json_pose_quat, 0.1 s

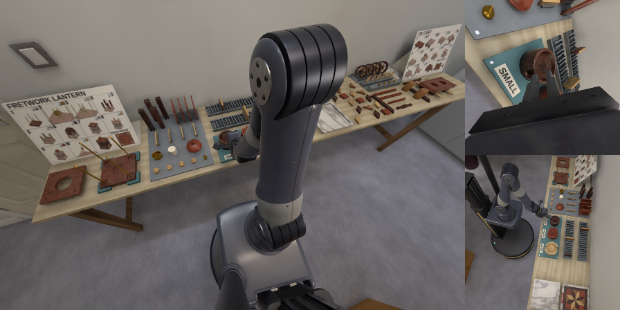R 456 59 902, 75 9 -65, 65 8 76, 17. Base. Head -12 57. Camera 9 140 1486, 53 -11 -84, -20 -98 0
{"arm": {"position": [0.456, 0.059, 0.902], "rotation": [0.276, 0.603, 0.680, 0.312], "gripper": 0.017}, "base": [0.000, 0.000, 0.000], "head": [-0.202, 1.001]}

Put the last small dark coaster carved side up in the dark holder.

{"arm": {"position": [0.457, 0.059, 0.910], "rotation": [0.268, 0.617, 0.670, 0.314], "gripper": 0.024}}
